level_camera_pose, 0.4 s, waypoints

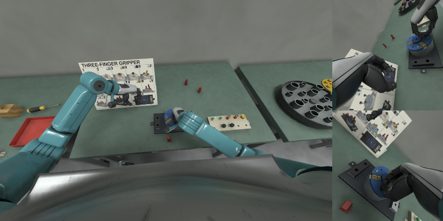R 57 551 271, -1 100 0, -12 0 99, 11, tips 9 34 123, 24 61 125, 6 59 124. L -173 480 358, 0 100 0, -71 0 -70, 30, tips 15 -24 124, 24 -70 125, 6 -69 125. Base. Camera 651, 0 85 53, 100 0 0
R514638318499600500488500599011t500500500i500500500m500500500 L457620339500600500429500430030t500500500i500500500m500500500 B500500500

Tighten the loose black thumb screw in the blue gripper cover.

R514637318500600500488500599012t500499500i500501500m500501500 Lm500499500
